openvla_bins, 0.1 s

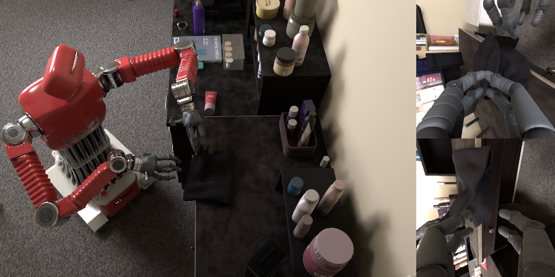R -136 126 1464, 89 17 42, -44 54 71, 48, tips 18 -32 146, 18 32 146, -18 32 147, -18 -32 146. L -33 34 1416, 27 96 4, -18 1 98, 0, tips 19 3 147, 18 -6 148, -18 -9 148, -18 6 148. Camera 1300, 0 -56 -83

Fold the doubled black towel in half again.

133 127 130 127 134 132 96 128 128 128 128 128 128 128 128 128 128 128 128 128 128 128 128 128 128 0 128 128 128 128 128 128 128 128 128 128 128 128
